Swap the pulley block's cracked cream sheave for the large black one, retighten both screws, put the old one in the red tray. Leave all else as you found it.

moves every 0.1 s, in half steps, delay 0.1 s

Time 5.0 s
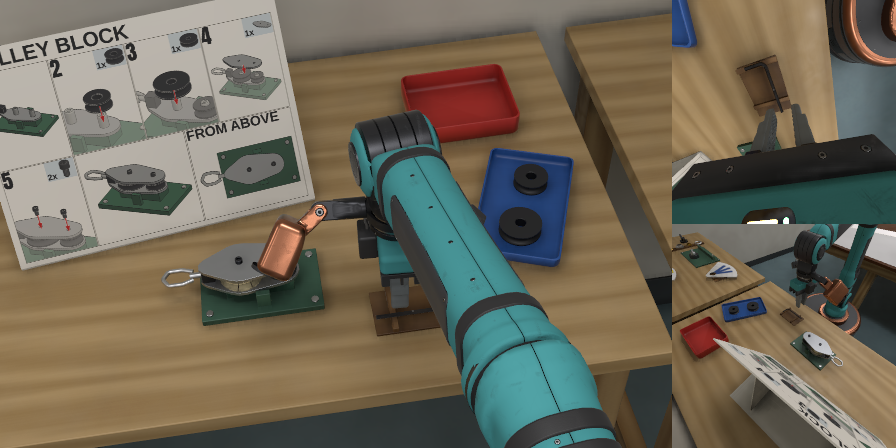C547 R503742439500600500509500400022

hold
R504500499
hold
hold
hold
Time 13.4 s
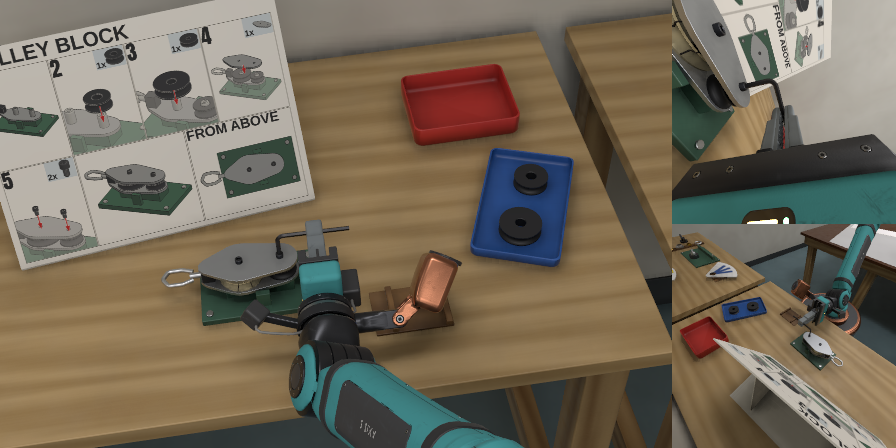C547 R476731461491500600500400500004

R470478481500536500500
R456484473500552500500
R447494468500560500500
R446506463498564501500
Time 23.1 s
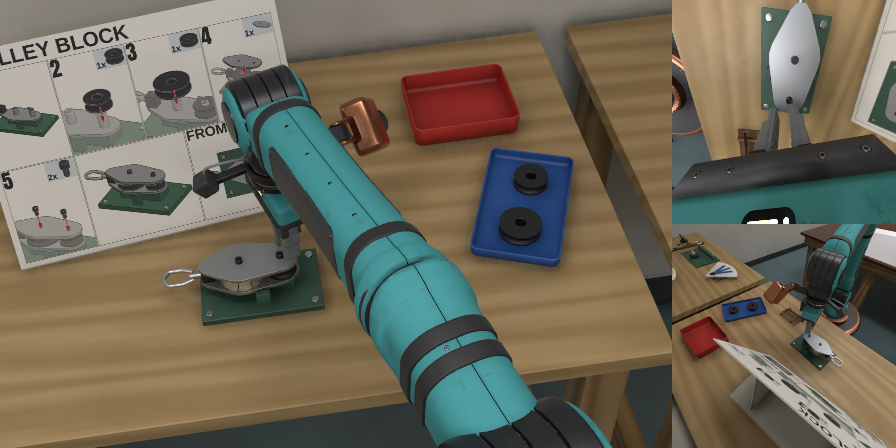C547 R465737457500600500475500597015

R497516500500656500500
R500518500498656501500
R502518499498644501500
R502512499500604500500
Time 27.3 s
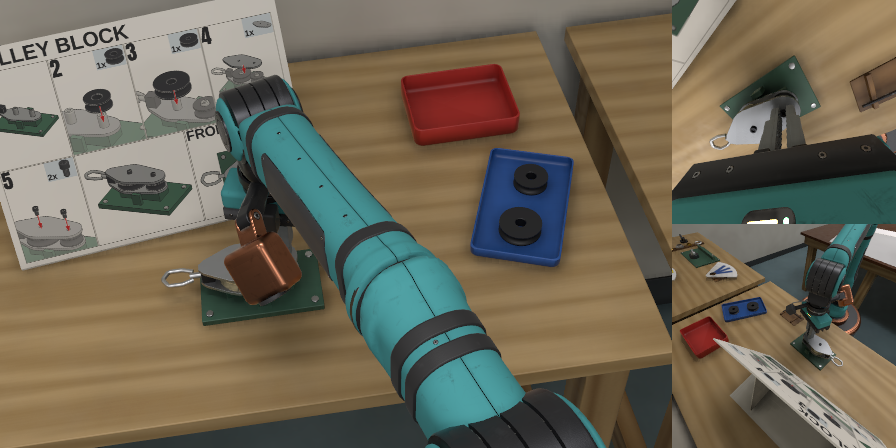C547 R464741457499600500600501498008

R502496496500474497515
R503496498499546498508
R503496498500602500500
R502498499500634500500
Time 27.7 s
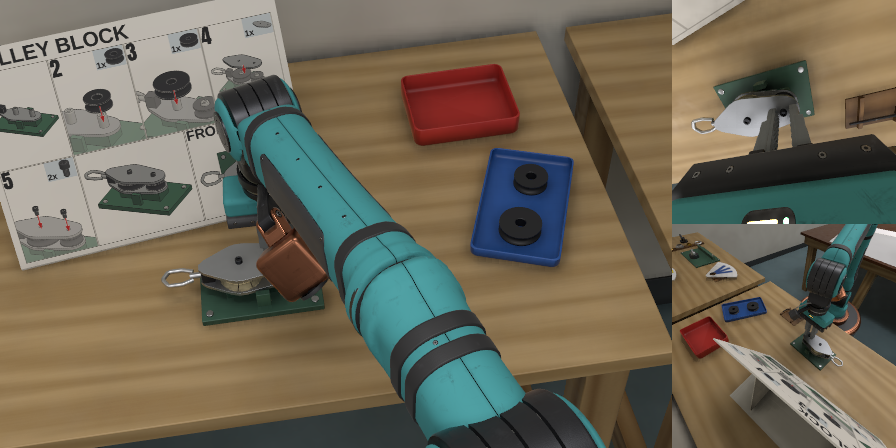C547 R464741457500600500600500493016

R500498497500646500500
R500496497500650500500
R500496497500650500500
R502496499501652502500
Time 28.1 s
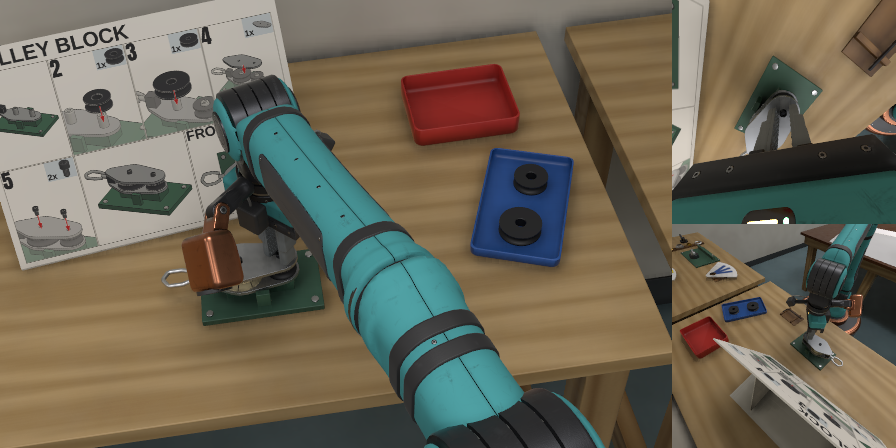C547 R464741457501600500565500424016

R502498499501652502500
R502498499501652502500
R500498497501650502500
R500498497501650502500
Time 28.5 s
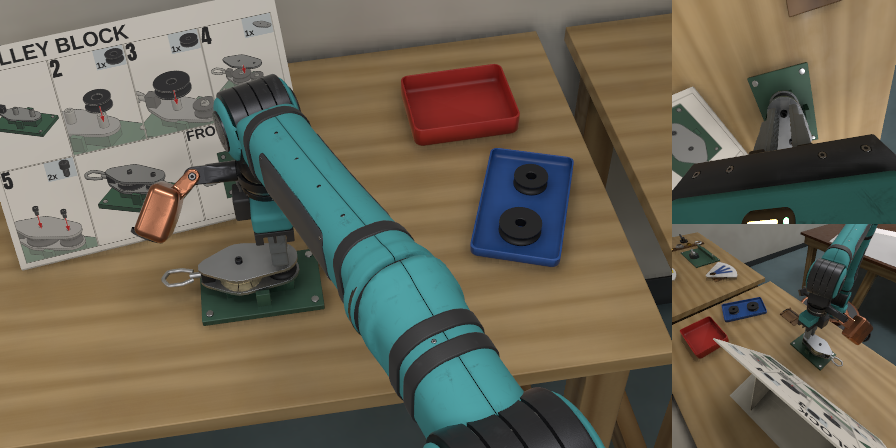C547 R464741457500600500489500401016

R500496497501650502500
R502496499501652502500
R502496499500652500500
R500498497500652500500
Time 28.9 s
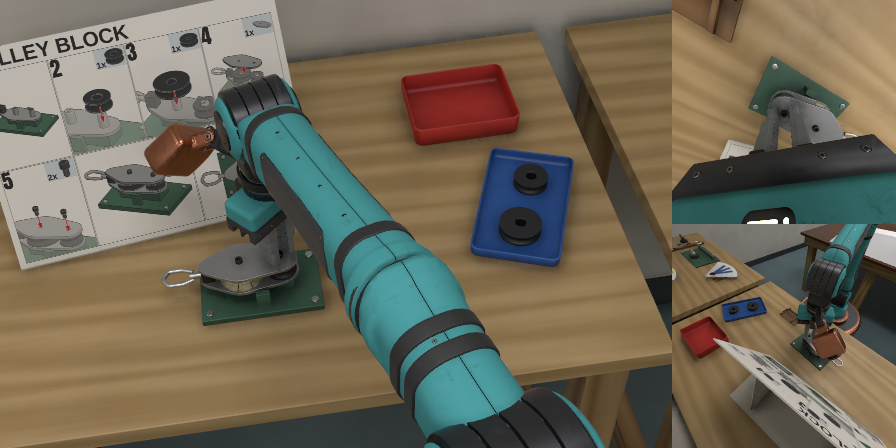C547 R464741457499600500420499440016

R500498497502650499500
R500498497502650499500
R502496496502650499500
R502496496500652500500
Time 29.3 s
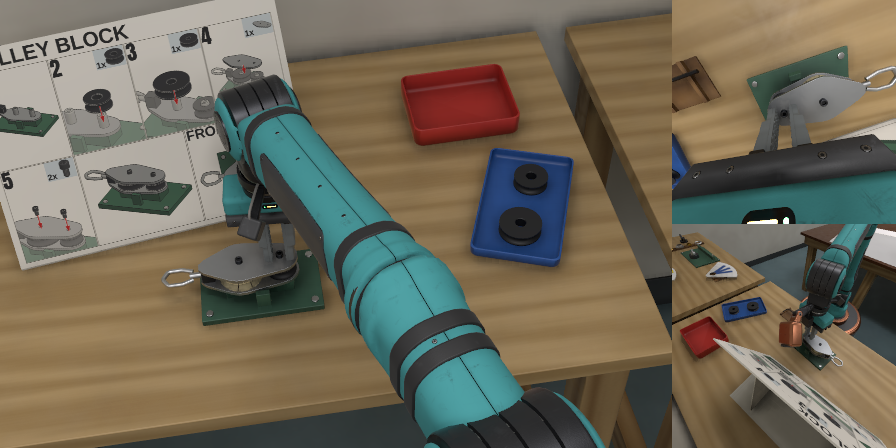C547 R464741457500600500401500516016

R503496498500652500500
R502498499500652500500
R502498499500650500500
R500498497499650498500
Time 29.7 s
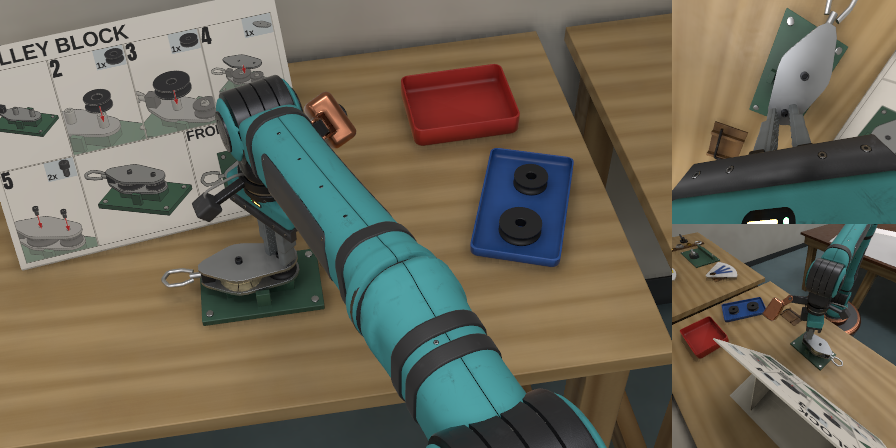C547 R464741457499600500445499583016

R500496497499650498500
R500496497499652498500
R502498499500644500500
R502498499500606500500
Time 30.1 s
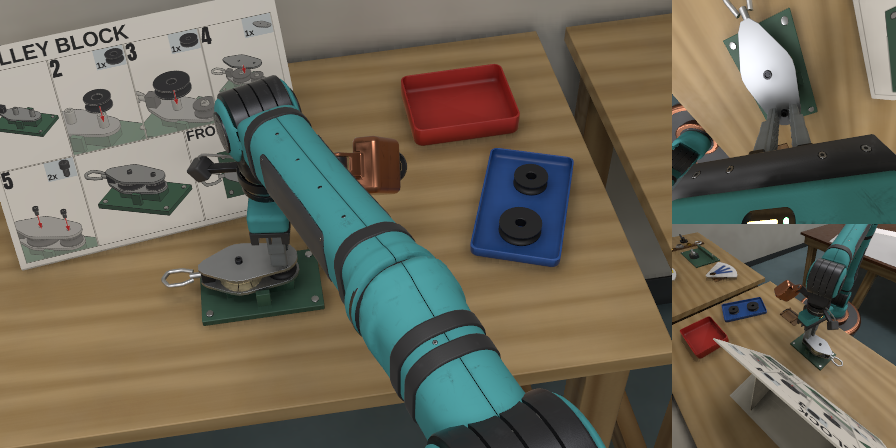C547 R464741457500600500522500598016

R502498499500554500484
R500496497500480500500
R500496497500418500500
R500496497500376500500
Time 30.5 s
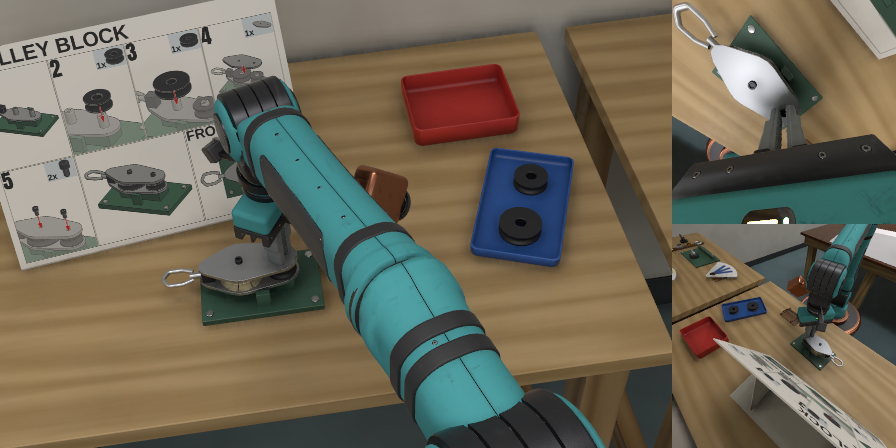C547 R464741457500600500531500595008

R500496497500358500500
R500496497500352500500
R500496497500350500500
R500496497500348500500
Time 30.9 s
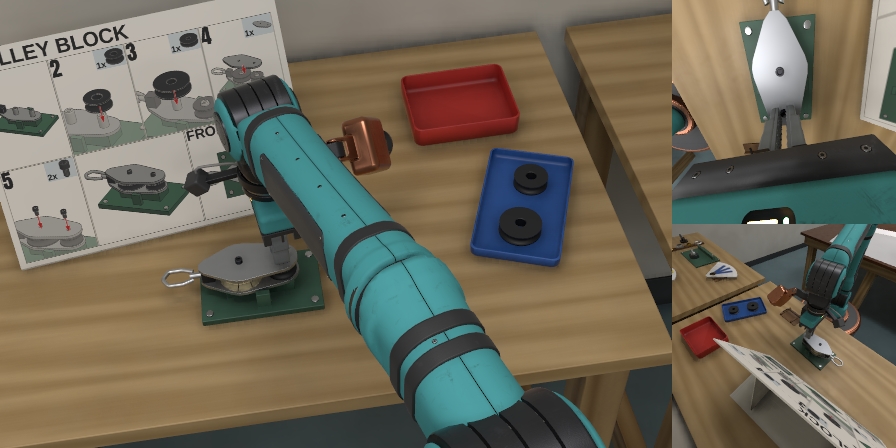C547 R464741457500600500455500590008

R502496496500348500500
R502496496501348502500
R502496496501348502500
R502496496501350502500
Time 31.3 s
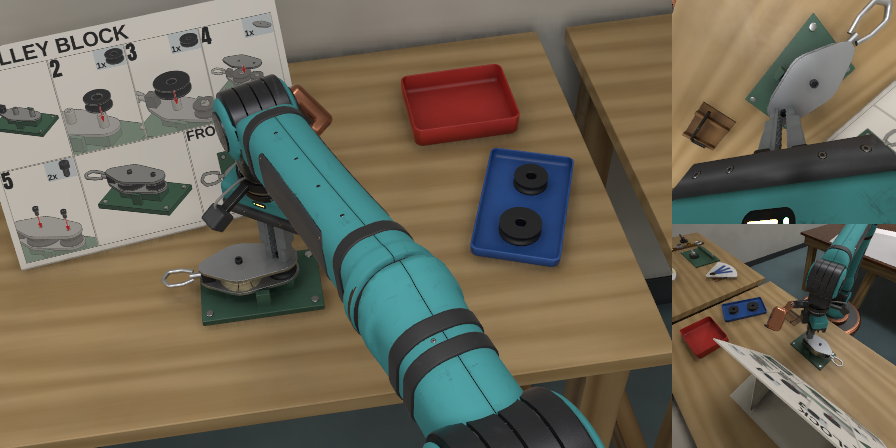C547 R464741458500600500404500528008

R502496496500350500500
R502496496500350500500
R502496496500348500500
R502496496500348500500
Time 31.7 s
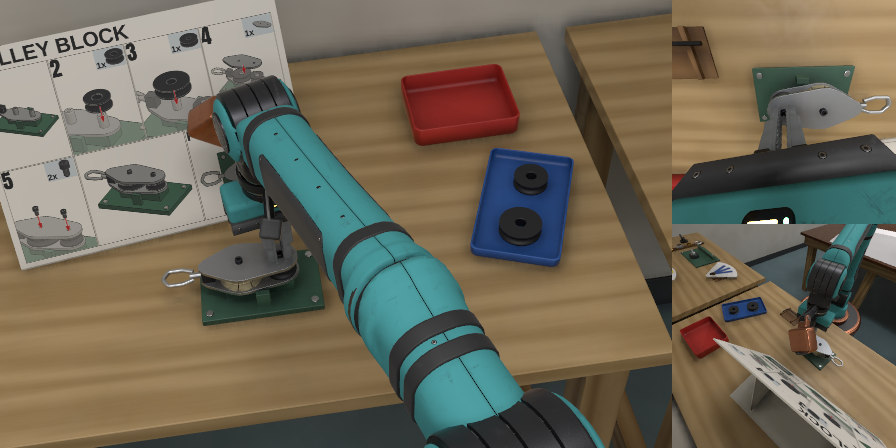C547 R464741457500600501413500450008

R502496496499348498500
R502496496499350498500
R502496496499350498500
R503496498499350498500
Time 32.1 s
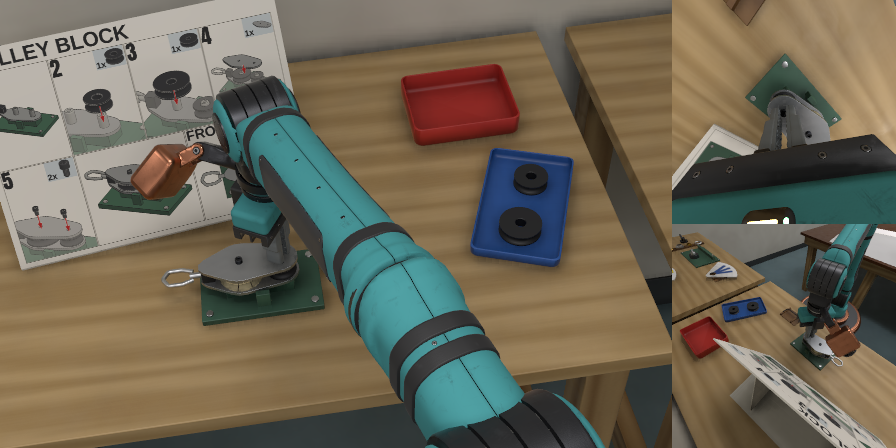C547 R464741457500600501477501403008

R503496498499348498500
R503496498499348498500
R503496498499348498500
R503496498499350498500
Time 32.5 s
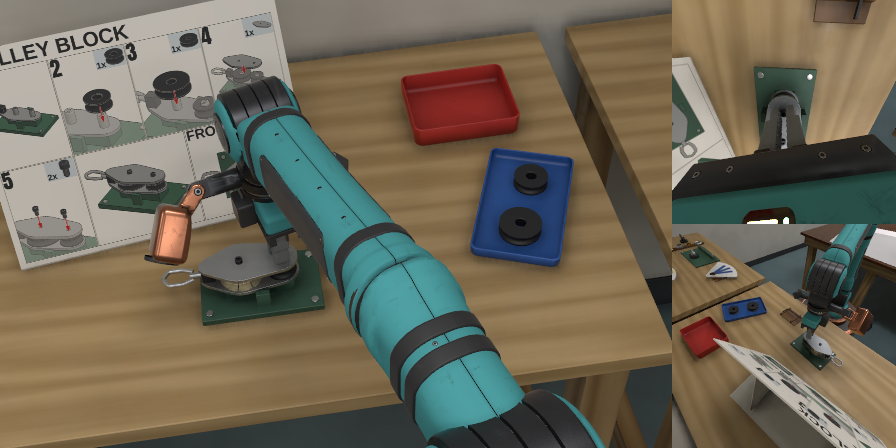C547 R464741457499600501556501417008

R503496498499350498500
R503496498500350497500
R503496498500350497500
R503496498500376497500
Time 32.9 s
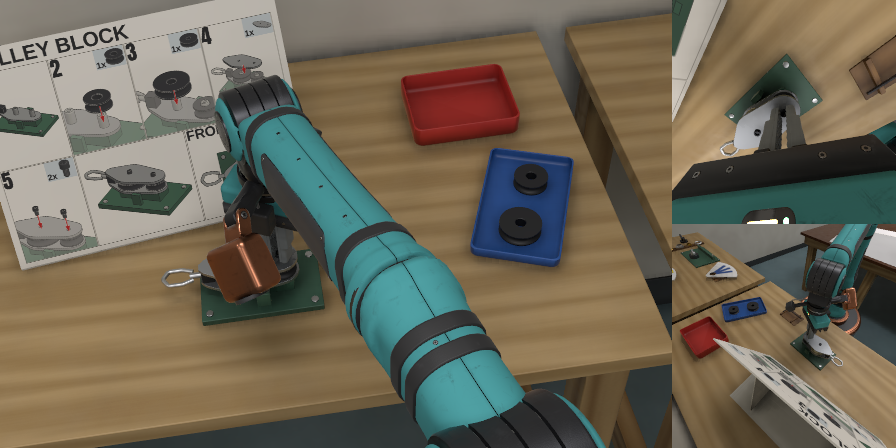C547 R464741457499600500599501483008

R502496499500420497500
hold
hold
hold
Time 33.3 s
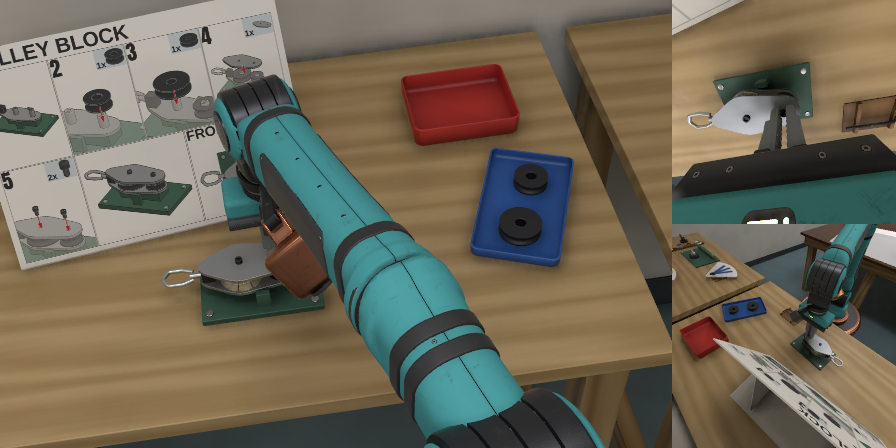C547 R464741457500600500598500517008

hold
R502496499501508502515
R502496499501546502508
R502496499501590502500
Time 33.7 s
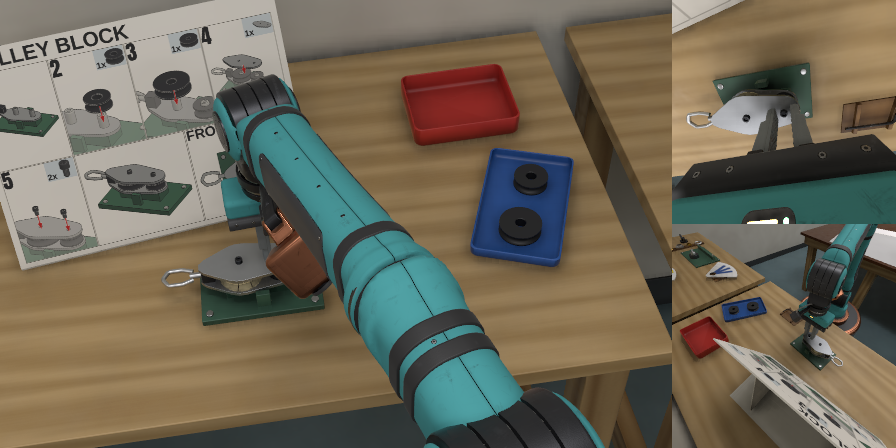C547 R464741457500600500599500512016

R502498496500626500500
R500498497500642500500
R500498497500648500500
R502496499500650500500
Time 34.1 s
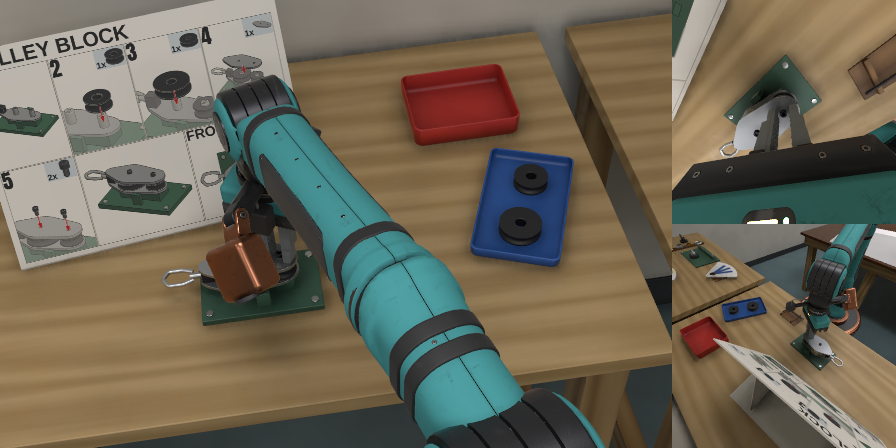C547 R464741457500600500584500445016

R502496499501652502500
R503496498501652502500
R502498496501652502500
R502498496501650502500
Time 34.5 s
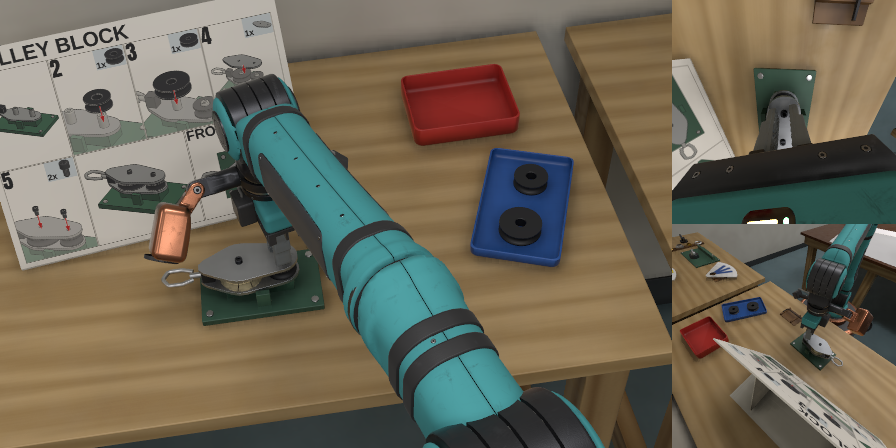C547 R464741457500600500517500402016

R500498497501650502500
R500498497501650502500
R502496499501652502500
R502496499500652500500
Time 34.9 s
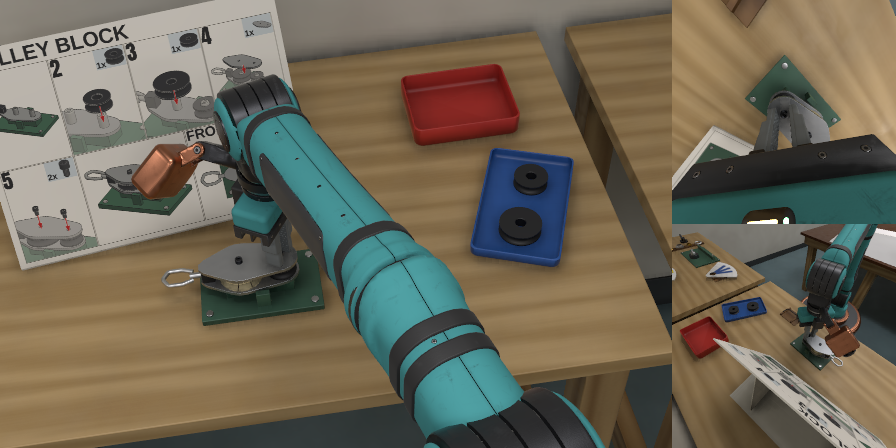C547 R464741457500600500441500420016

R502496499500652500500
R500498497502650499500
R500498497502650499500
R500498497502650499500
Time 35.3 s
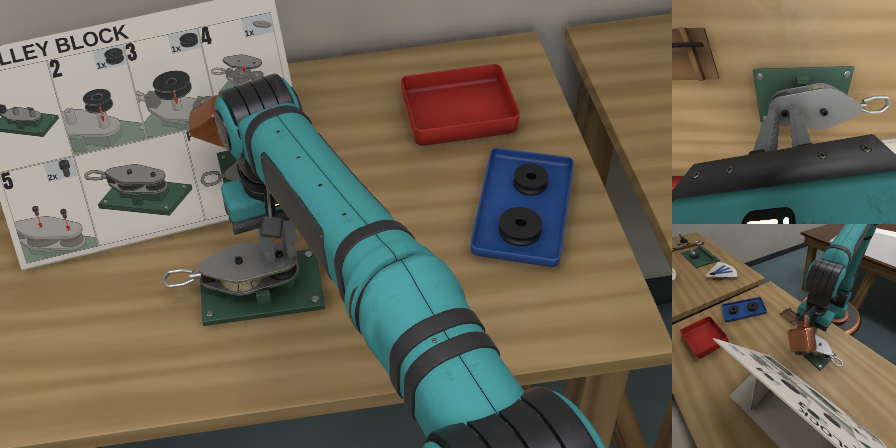C547 R464741457500600500401500488016

R500496497500652500500
R500496497500652500500
R500496497500652500500
R502498499500650500500
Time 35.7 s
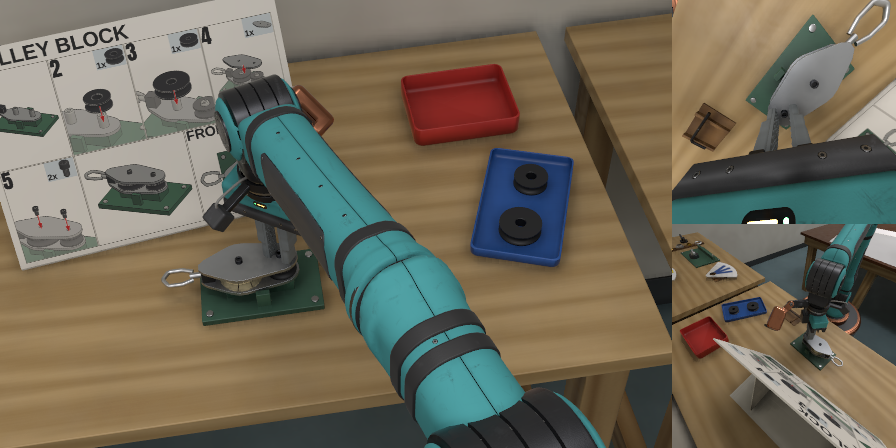C547 R464741457499600500424499564016

R502498499500650500500
R502498499499650498500
R502496496499652498500
R500496497499652498500
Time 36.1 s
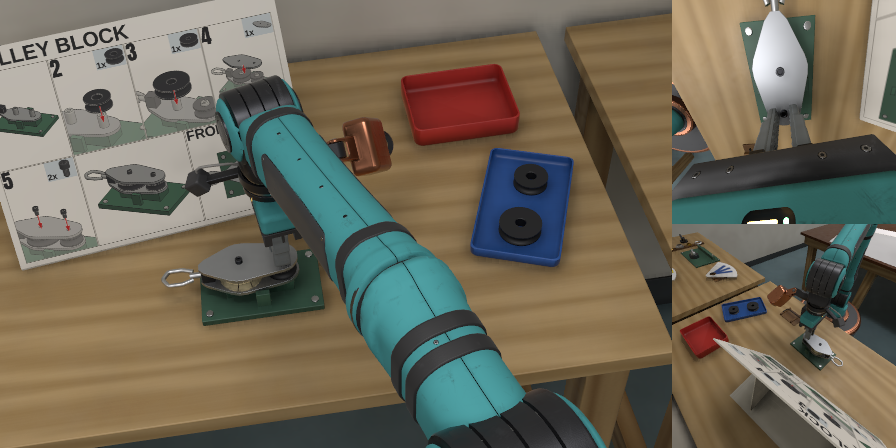C547 R464741457499600500494500600016

R500498497500652500500
R502498499500650500500
R502498499500630500500
R502496499498588501500
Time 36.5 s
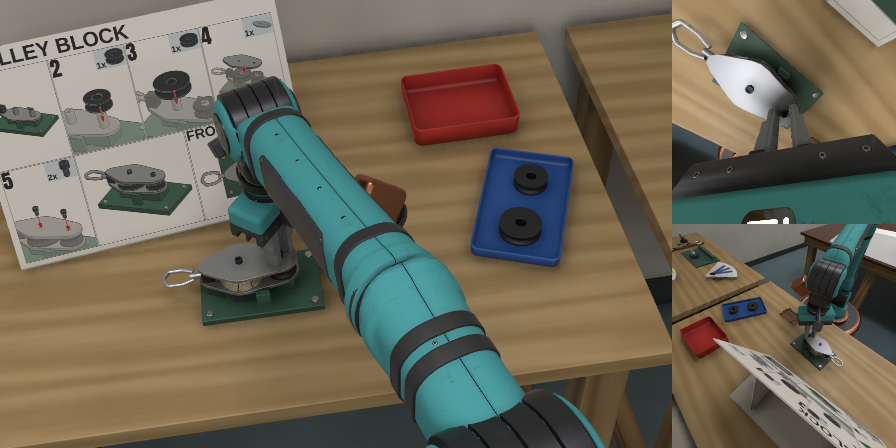C547 R464741457500600501568499574016

R500496497498524501484
R502496496498454501500
R502498496500398500500
R502498496500366500500
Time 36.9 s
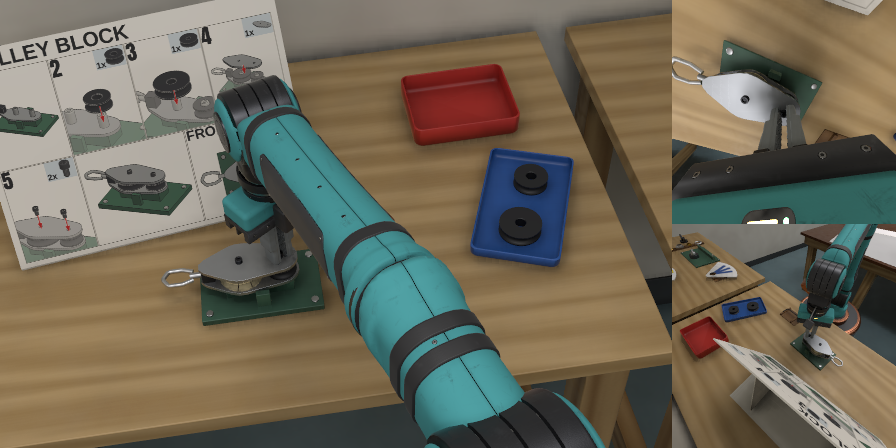C547 R464741457500600500564500577009

R502496496500352500500
R502496496500348500500
R502496496502348499500
R503496498502348499500
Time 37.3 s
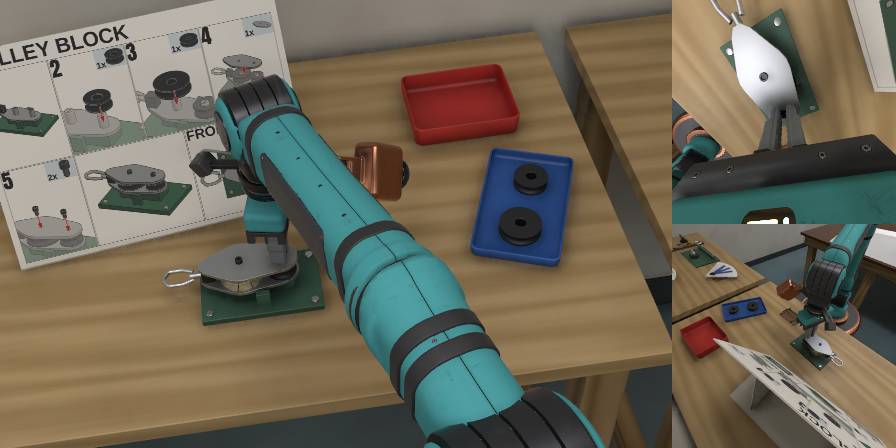C547 R464741457500600500490500600009

R502496496502348499500
R502496496500348500500
R502496496500348500500
R502496496501348502500
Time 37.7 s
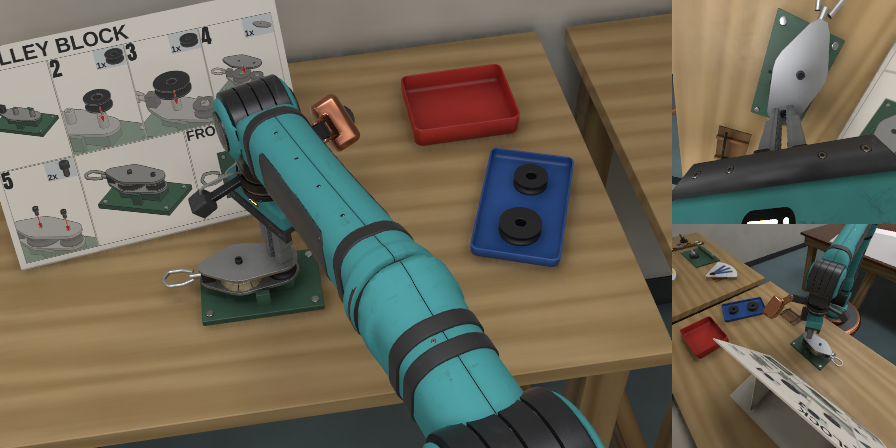C547 R464741457500600500421500561009

R502496496501348502500
R502496496501348502500
R502496496500348500500
R502496496500348500500
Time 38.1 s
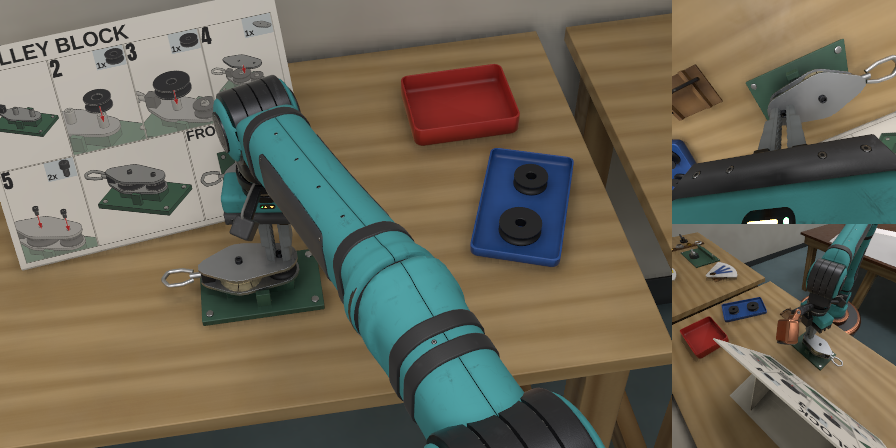C547 R464741457500600501401500485009

R502496496500348500500
R502496496500348500500
R502496496500348500500
R502496496499346498500
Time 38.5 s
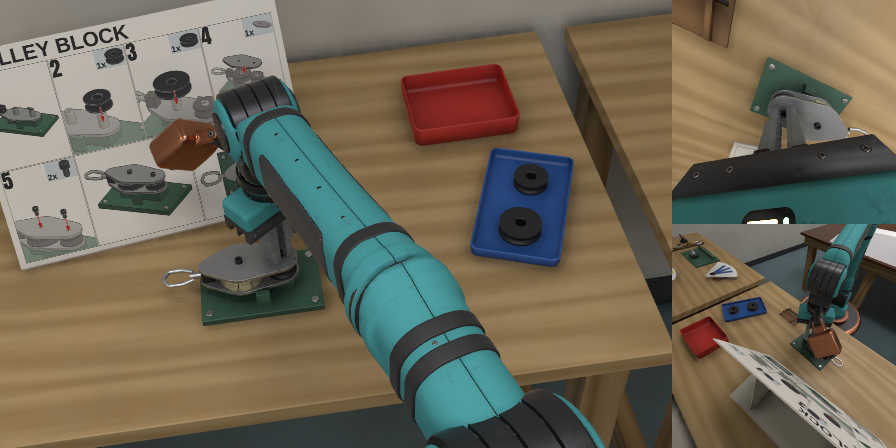C547 R464741457500600501443501418009

R502496496499346498500
R502496496499346498500
R503496498499348498500
R503496498499348498500
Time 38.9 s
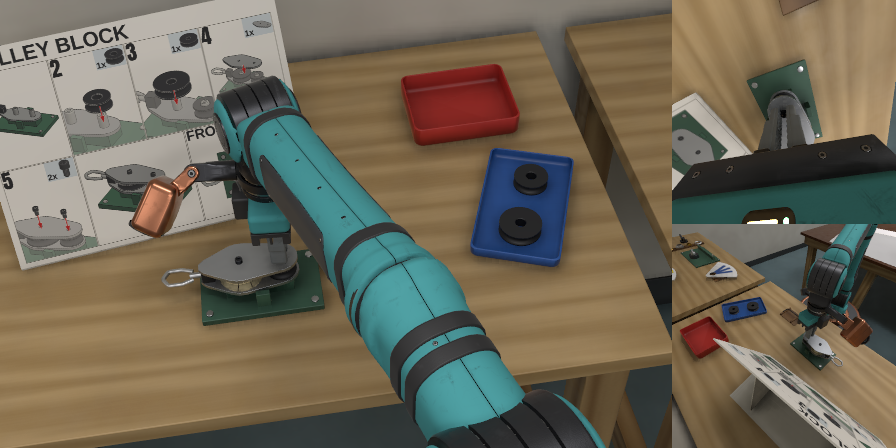C547 R464741457500600501522501402009

R503496498499350498500
R502496496499350498500
R502496496499350498500
R502496496500348497500
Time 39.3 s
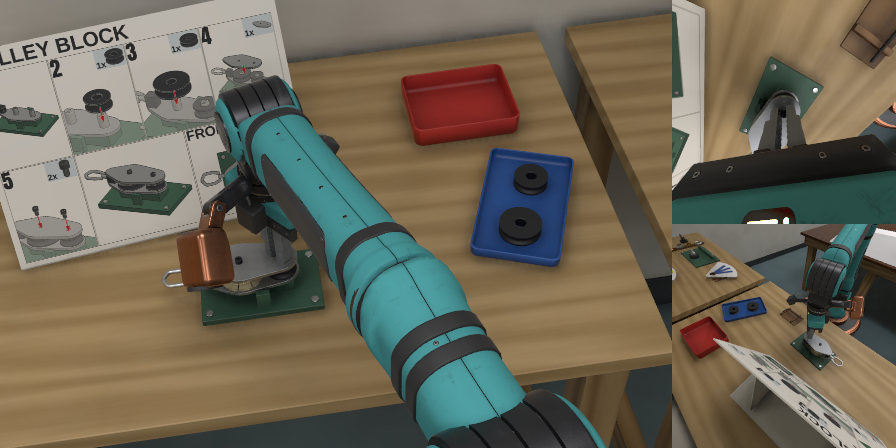C547 R464741457499600501586501449009

R502496496500352497500
R503496498500386497500
R503496498500432497514
R503496498499504498507
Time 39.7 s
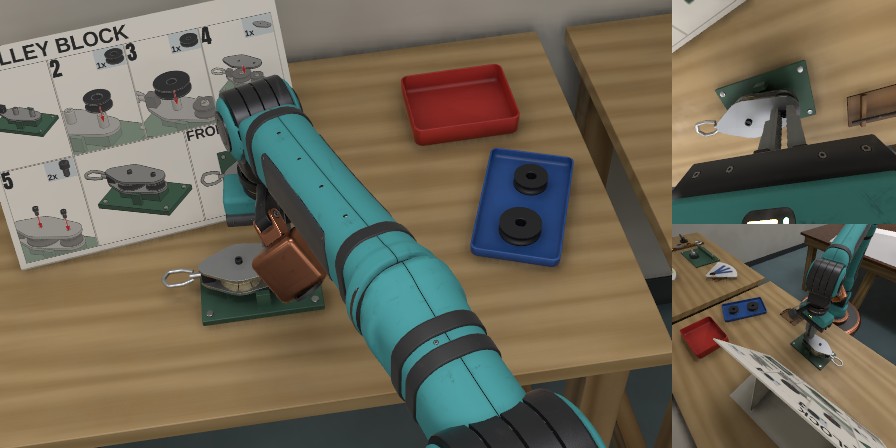C547 R464741457499600500599501513010

R503496498499570498500
R500498497500618500500
R500498497500642500500
R500498497500648500500
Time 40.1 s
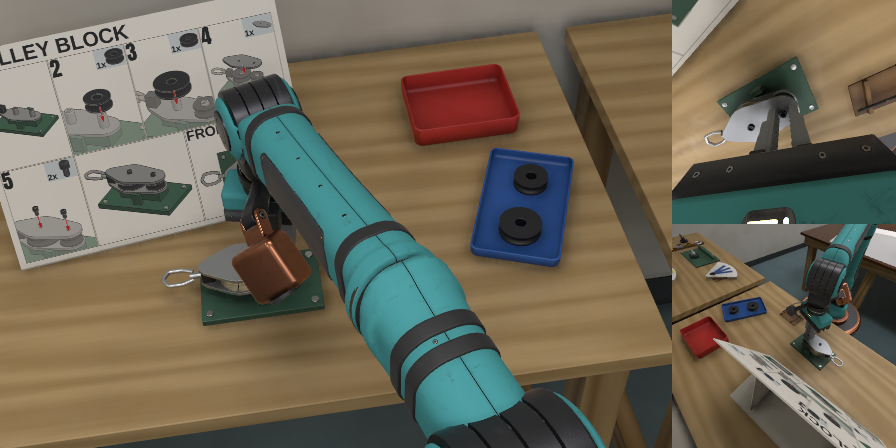C547 R464741457500600500594500467016

R500498497500650500500
R502498499500652500500
R502498499501652502500
R502496499501652502500
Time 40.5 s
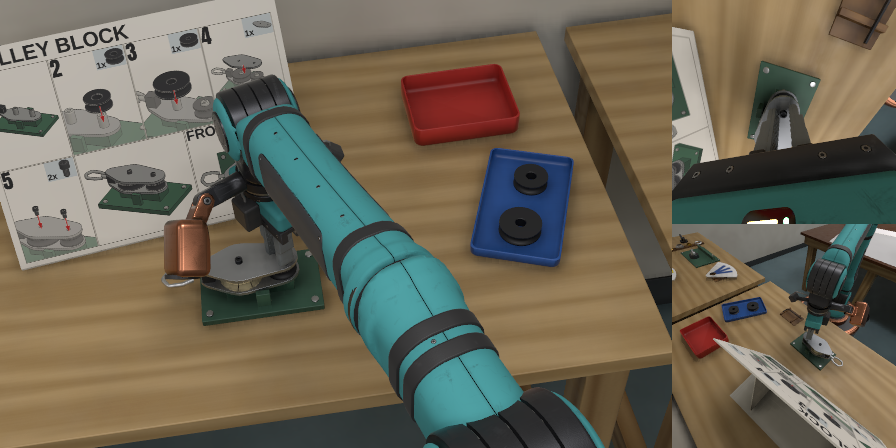C547 R464741457500600500541500409016

R500496497501652502500
R500496497501650502500
R500498497501650502500
R502498499501650502500
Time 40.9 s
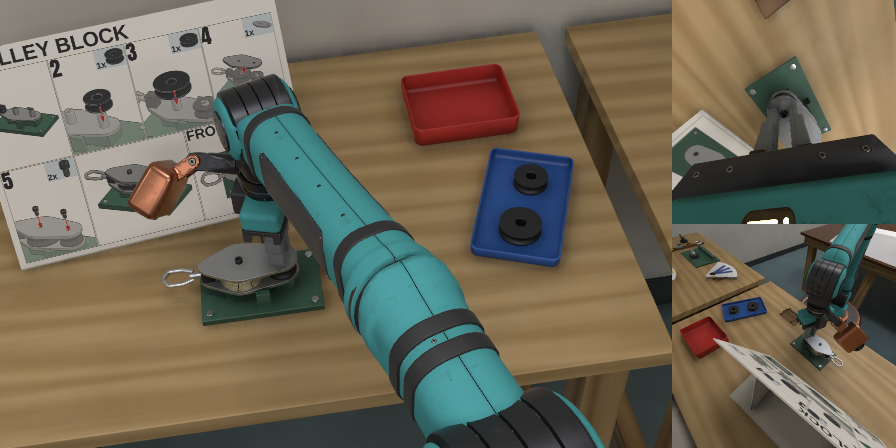C547 R464741457500600500462500408016

R503498498500652500500
R502496496500652500500
R500496497500652500500
R500496497502650499500
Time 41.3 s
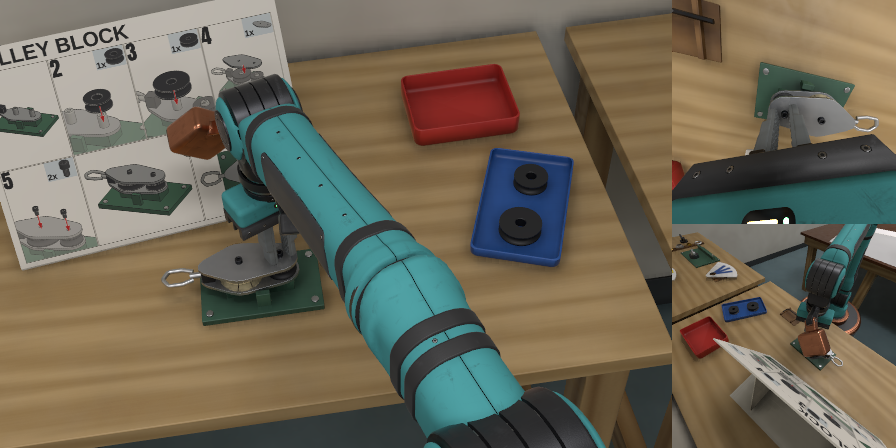C547 R464741457499600499406499465016

R500498497502650499500
R500498497502650499500
R500498497500652500500
R502496499500652500500
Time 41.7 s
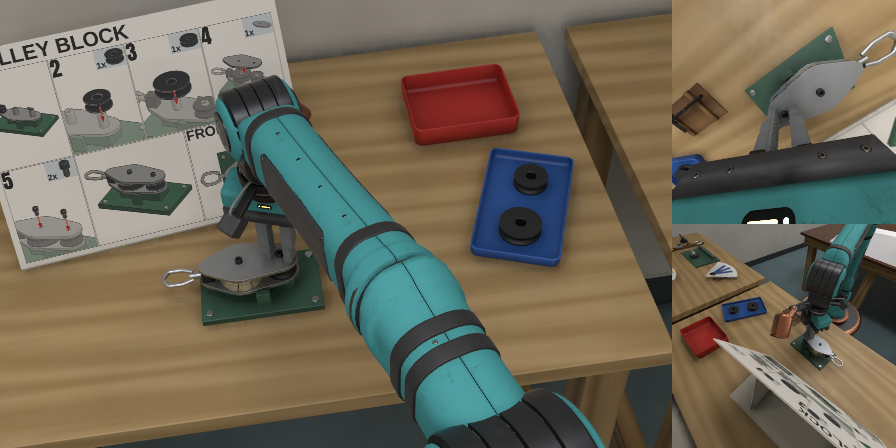C547 R464741457499600500410499544016

R502496499500652500500
R502496499499650498500
R500498497499650498500
R500498497499650498500
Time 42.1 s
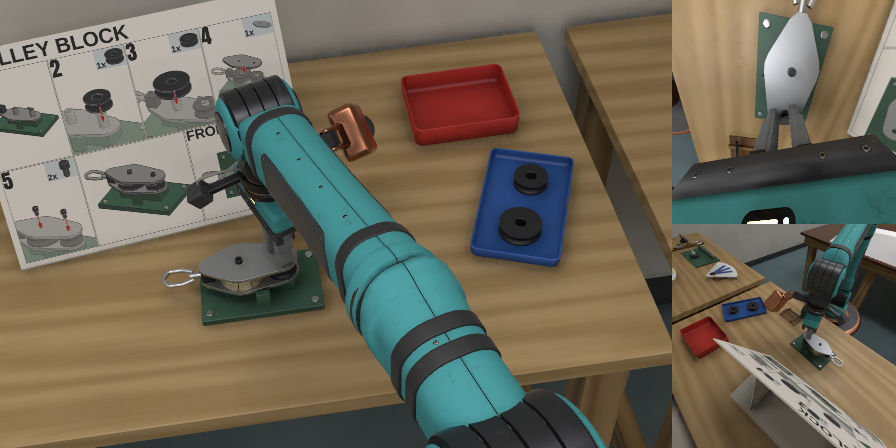C547 R464741457500600500470500595016

R500498497500652500500
R502496499500632500500
R502496499500588500500
hold
